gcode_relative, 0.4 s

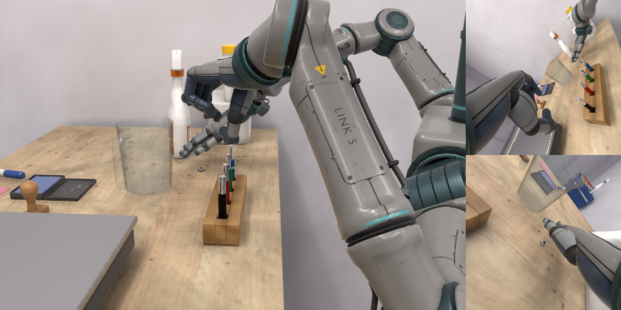R 554 -49 28, 0 -13 -99, 92 39 -5, 24, tips 56 104 74, 26 138 94, 5 148 99, -17 142 93, -40 120 81. L 388 318 208, 38 -6 -92, -78 52 -35, 15, tips 18 -24 104, 17 -72 105, 6 -36 87, -9 -32 78, -18 -32 70. Camera 71 908 381, 41 -86 -30, -90 -43 0

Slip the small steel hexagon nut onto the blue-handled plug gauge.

T1 G91 G1 X18.3 Y9.4 Z15.9 A3.3 B-0.4 C-0.4 S25.6
T1 M100 (index) 0.2 0.8 -1.0
T1 M100 (middle) -0.4 1.0 -0.9
T2 G91 G1 X0.0 Y0.0 Z0.0 A0.0 B0.0 C0.0 S15.5
